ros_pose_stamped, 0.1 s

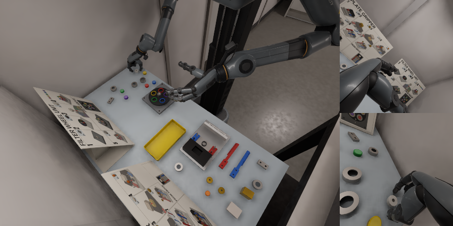R 412 -313 902, 2 -1 -100, 75 -66 2, 24, tips 17 18 123, 26 74 125, 6 44 74, -13 40 66. L 471 180 1230, 44 -89 -9, -84 -45 29, 96, tips 17 13 122, 29 -106 123, 6 -107 125, -18 -107 121. Camera 718 485 1643, -29 -44 -85, -77 64 -6
right_pose: {position: {x: 0.4123, y: -0.3133, z: 0.9020}, orientation: {x: 0.912, y: 0.409, z: 0.006, w: 0.008}}
right_gripper: {position: 0.0241}
right_thumb: {thumb_x: 0.0169, thumb_y: 0.0184, thumb_z: 0.1232}
right_index: {index_x: 0.0260, index_y: 0.0743, index_z: 0.1245}
right_middle: {middle_x: 0.0056, middle_y: 0.0438, middle_z: 0.0744}
right_ring: {ring_x: -0.0131, ring_y: 0.0401, ring_z: 0.0664}
left_pose: {position: {x: 0.4707, y: 0.1800, z: 1.2304}, orientation: {x: 0.679, y: -0.292, z: 0.513, w: 0.436}}
left_gripper: {position: 0.0960}
left_thumb: {thumb_x: 0.0168, thumb_y: 0.0126, thumb_z: 0.1220}
left_index: {index_x: 0.0291, index_y: -0.1059, index_z: 0.1235}
left_middle: {middle_x: 0.0056, middle_y: -0.1069, middle_z: 0.1246}
left_ring: {ring_x: -0.0180, ring_y: -0.1070, ring_z: 0.1210}

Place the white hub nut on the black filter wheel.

right_pose: {position: {x: 0.4124, y: -0.3133, z: 0.8969}, orientation: {x: 0.912, y: 0.410, z: 0.006, w: 0.008}}
right_gripper: {position: 0.0243}
right_thumb: {thumb_x: 0.0169, thumb_y: 0.0182, thumb_z: 0.1232}
right_index: {index_x: 0.0267, index_y: 0.0743, index_z: 0.1245}
right_middle: {middle_x: 0.0056, middle_y: 0.0438, middle_z: 0.0745}
right_ring: {ring_x: -0.0132, ring_y: 0.0402, ring_z: 0.0663}
left_pose: {position: {x: 0.4706, y: 0.1802, z: 1.2305}, orientation: {x: 0.679, y: -0.292, z: 0.514, w: 0.436}}
